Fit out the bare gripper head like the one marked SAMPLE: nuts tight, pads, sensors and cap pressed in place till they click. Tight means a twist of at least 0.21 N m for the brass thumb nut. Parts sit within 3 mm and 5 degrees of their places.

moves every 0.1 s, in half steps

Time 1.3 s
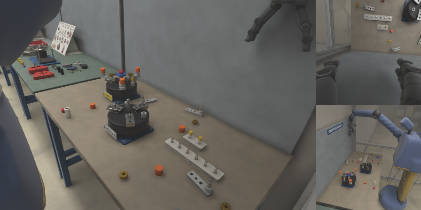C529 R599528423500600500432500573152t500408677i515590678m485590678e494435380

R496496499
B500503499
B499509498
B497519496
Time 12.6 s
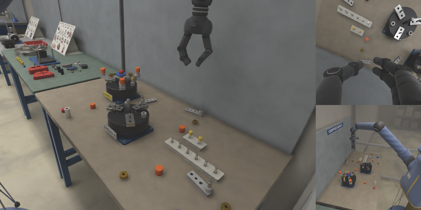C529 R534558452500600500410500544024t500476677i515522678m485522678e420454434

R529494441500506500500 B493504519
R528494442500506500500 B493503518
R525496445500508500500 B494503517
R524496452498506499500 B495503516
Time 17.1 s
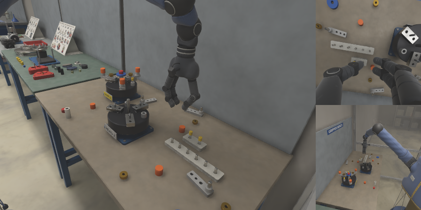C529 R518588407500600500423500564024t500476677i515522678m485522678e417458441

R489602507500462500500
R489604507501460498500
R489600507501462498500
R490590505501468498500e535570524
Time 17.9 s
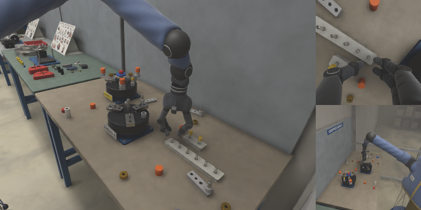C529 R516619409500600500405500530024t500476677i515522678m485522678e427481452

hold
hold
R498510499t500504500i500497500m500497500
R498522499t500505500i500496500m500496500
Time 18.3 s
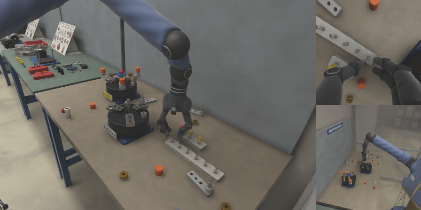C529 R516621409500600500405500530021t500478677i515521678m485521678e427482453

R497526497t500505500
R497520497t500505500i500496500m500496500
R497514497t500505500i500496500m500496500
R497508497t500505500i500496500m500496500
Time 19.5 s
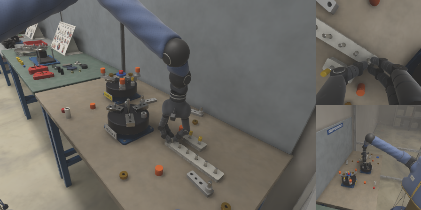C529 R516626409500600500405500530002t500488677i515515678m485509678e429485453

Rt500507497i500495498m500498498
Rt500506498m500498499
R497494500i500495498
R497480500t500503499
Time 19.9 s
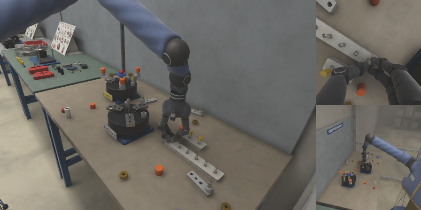C529 R516626409500600500405500530000t500491676i515515678m485508677e429485453

R492462501500498500500
R471446507499494502500
R447436516499488502500
R428432523499484504500
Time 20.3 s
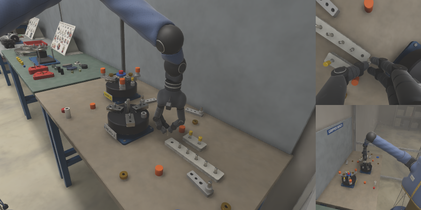C529 R509615412499600500403500524000t500491676i515515678m485508677e421479456

R418434525499482504500
R412438527498482506500e427466528
R409442528498480506500e423468529
R407446529498480506500e422474531
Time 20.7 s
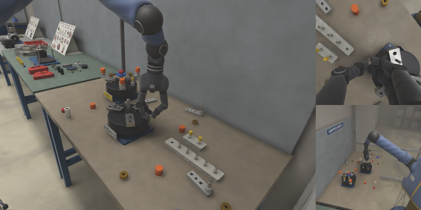C529 R490602417497600498401497511000t500491676i515515678m485508677e404471463

R405454532498480506500e419480531
R405470529498480506500e423490532
R414486527498482506500e436500530
R442506519498488506500e466510521
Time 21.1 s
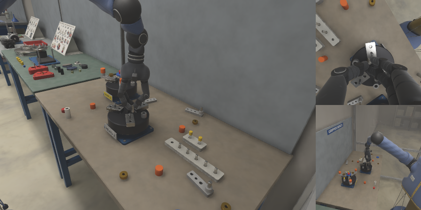C529 R472597424495600496400494498000t500491676i515515678m485508677e385467470

R469522508499494504500
R489518501
hold
hold
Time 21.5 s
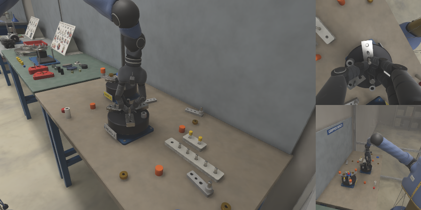C529 R470601424493600496400493496000t500491676i515515678m485508677e383469472

hold
hold
R497504497
R497510497498498499500
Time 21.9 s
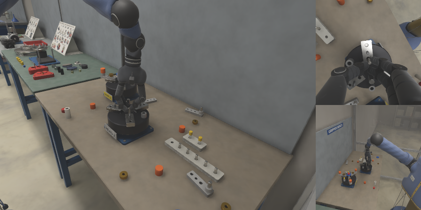C529 R470601424493600496400493496000t500491676i515515678m485508677e384470472

R498512499
R497508500
R497504497
hold
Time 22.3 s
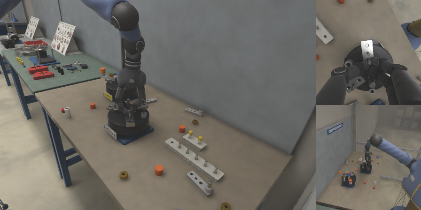C529 R470604424493600495400493495000t500491676i515515678m485508677e384472473

hold
hold
R497502500t500501500i500497499
R497506500t500501500i500499500
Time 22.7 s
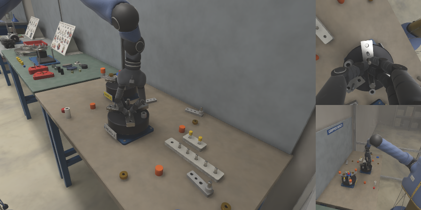C529 R470604424493600495400493495000t500490676i515515678m485508677e384472473

R498506499t500498500i500502500m500502500
R498504499t500497500i500503500m500503500
R496500499t500495500i500504500m500505500
R497492497t500488501i500508500m500509501
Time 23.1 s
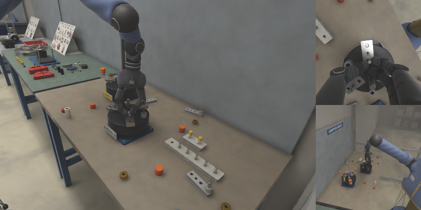C529 R470605424494600495400493495002t500490675i515517678m485510677e384473474

R500476497t500484501i500509500m500511501
R510460495500502500500i500504500m500510501
R537456481501506498500t500495500
R567464467503508497500e563482462
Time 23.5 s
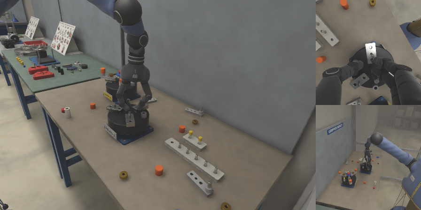C529 R475598422494600496400494498026t500475676i515524678m485522678e386469471

R590490458503508497500i500498500e590498455
R601512454501510496500t500501500i500499500e603514456
R601530454501510496500
R597536456502510494500
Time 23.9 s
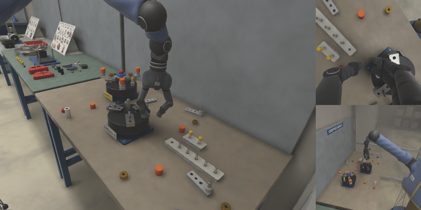C529 R497601413495600497400496505024t500476676i515523678m485522678e405470461

R593542455504510493500
R591546457504508493500
R586550460502508494500
R576552465502508494500
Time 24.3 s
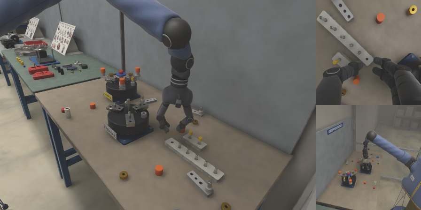C529 R517612404498600499401498511024t500476676i515523678m485522678e425478452

R553544477e558538468
R530532486501502496500e537528481
R511514493
hold
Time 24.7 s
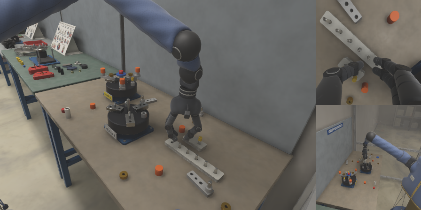C529 R523618401499600499401500513024t500476676i515523678m485522678e433483448

hold
R496512499t500504500i500495500m500496500
R496526499500502497500i500494500m500495500
R497530500t500504500
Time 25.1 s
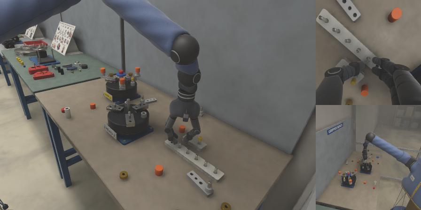C529 R523622401501600499401501514017t500479676i515519678m485519678e433485448

R497522500t500504500i500494500m500495500
R497516497t500504500i500494500m500495500
R497510497t500504500i500494500m500495500
Rt500504500i500494499m500495500
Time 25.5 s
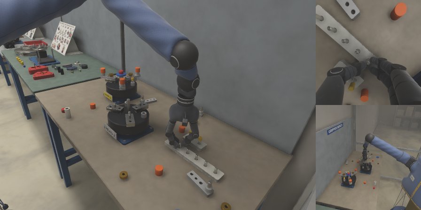C529 R523626401501600499401501514007t500483676i515512678m485514678e434488449

R497498500t500504500i500494499m500495500
Rt500504500i500495500m500495500
Rt500499500i500499500m500495500
Rt500502499i500497499m500499499
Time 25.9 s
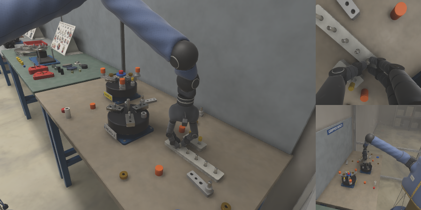C529 R523626401501600499401501514003t500485677i515511679m485508678e434488449

Rt500504498i500495497m500499498
Ri500496498
Rt500506498i500495498m500498499
hold
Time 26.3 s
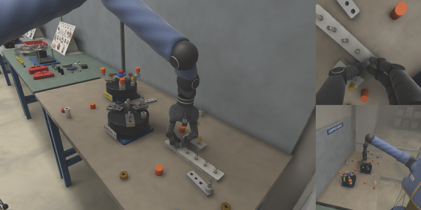C529 R523626401501600499401501514000t500486676i515510678m485507676e434488449

hold
R496492499t500504499i500494498
R496480499t500503499
R495466503500502500500
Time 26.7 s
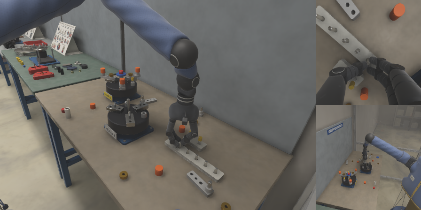C529 R522624402501600499401501514000t500487676i515511679m485506676e434487449

R480452520499512502500
R464446540500524503500
R451444558500532503500
R443446567499536504500
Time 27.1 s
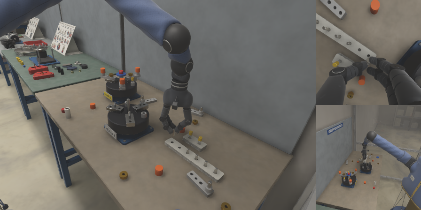C529 R515614411499600499405500532000t500487676i515511679m485506676e425478452

R438448573499540504500
R440452575499540504500e444450508
R438456573500540506500
R437458575500542506500
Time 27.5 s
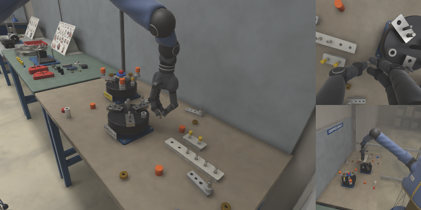C529 R502604427496600500419497558000t500487676i515511679m485506676e410467455

R436462576502542504500
R437466578502540504500
R439474572502536504500
R446484564502532504500
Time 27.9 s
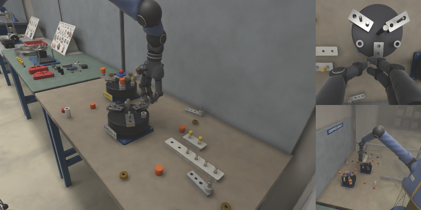C529 R489599443495600502439495579000t500487676i515511679m485506676e397458456

R460498547502524504500
R475510526500514503500
R489510509502506501500
hold
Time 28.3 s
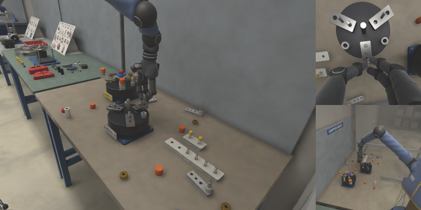C529 R485601449494600503447494585000t500487676i515511679m485506676e393457457

hold
hold
R498502496500500500500
R500510494
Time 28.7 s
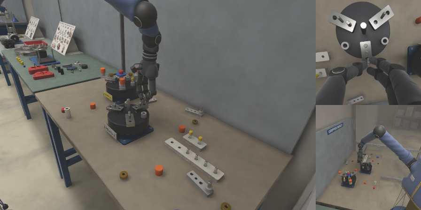C529 R485601448493600503447494584000t500487676i515511679m485506676e393457457

R500512497
R498510499
R497504497i500493497
hold
